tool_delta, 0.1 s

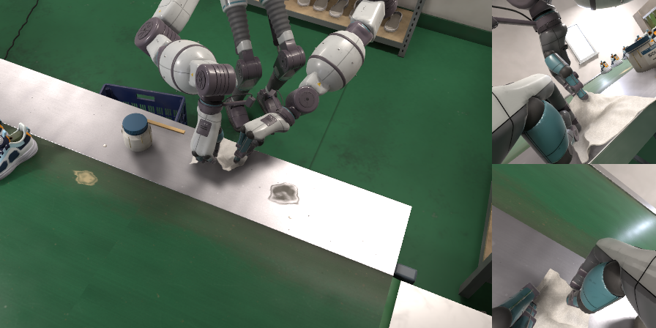R -53 1135 875, 10 97 22, -44 25 -86, 0, tips 20 48 154, 25 65 155, 9 56 78. L 25 1170 899, -45 79 -42, 57 62 54, 0, tips 30 -54 100, 26 -59 153, 8 -54 93. Camera 1997, 3 80 60, 100 -4 0

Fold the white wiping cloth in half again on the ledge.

R501500500t502515495i502486495m500500500 L500502502t500499500i500499500m501499500
